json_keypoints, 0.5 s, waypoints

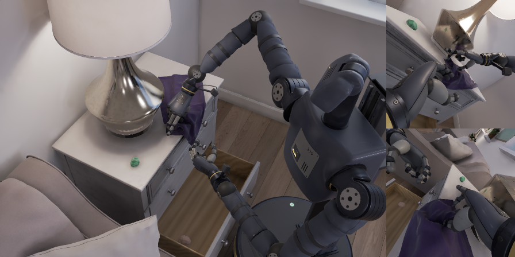R 423 -434 759, 17 -1 -99, 74 66 12, 80, tips 13 20 125, 26 140 101, 4 92 126, -10 40 66, -22 39 59. L 348 -303 749, -41 -91 -3, -91 41 -7, 44, tips 15 -17 124, 24 -77 125, 6 -76 125, -10 -41 66, -22 -39 60. Camera 692 661 2007, -19 -63 -75, -96 28 1
{"right": {"points": [402.7, -432.8, 877.2, 385.3, -466.6, 752.8, 460.0, -400.6, 765.0], "thumb": [13.1, 20.3, 125.2], "index": [25.6, 140.1, 101.3], "middle": [4.2, 91.5, 125.6], "ring": [-9.8, 39.8, 66.2], "little": [-21.6, 38.9, 59.4]}, "left": {"points": [397.0, -193.2, 752.6, 318.6, -289.4, 746.8, 377.1, -315.8, 751.2], "thumb": [15.0, -17.1, 124.3], "index": [23.8, -76.6, 125.4], "middle": [6.4, -76.4, 125.3], "ring": [-9.8, -40.6, 65.7], "little": [-21.5, -39.2, 59.8]}}

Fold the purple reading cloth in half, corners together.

{"right": {"points": [398.8, -436.0, 875.6, 385.2, -465.9, 749.5, 460.8, -400.4, 766.6], "thumb": [13.7, 19.6, 125.4], "index": [25.7, 140.6, 101.0], "middle": [4.1, 91.4, 125.6], "ring": [-9.8, 39.7, 66.2], "little": [-21.2, 39.0, 59.0]}, "left": {"points": [397.6, -192.8, 753.5, 319.0, -288.8, 746.7, 377.6, -315.4, 751.1], "thumb": [14.6, -16.4, 124.2], "middle": [6.6, -76.6, 125.4], "ring": [-9.9, -40.1, 66.1], "little": [-21.8, -39.5, 59.3]}}
